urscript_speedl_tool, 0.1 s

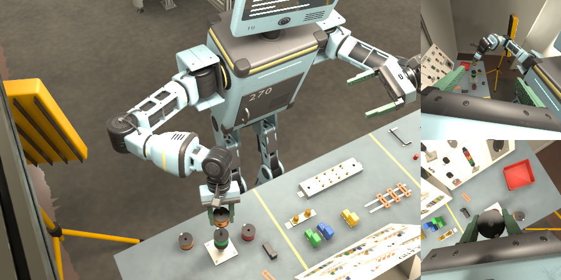R 14 1113 524, 5 92 -39, -99 0 -14, 48. L 387 804 728, -92 34 -19, -19 1 98, 110. Base. Camera 1376, -1 80 59, 100 2 0

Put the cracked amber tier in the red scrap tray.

speedl(in_tool([0.049, 0.054, 0.020, -0.02, 0.00, 0.04]), a=5) # right
rq_move(166) # right
speedl(in_tool([0.000, 0.000, 0.000, 0.00, 0.00, 0.00]), a=5) # left
rq_move(0) # left
set_base([0.000, 0.000, 0.00])
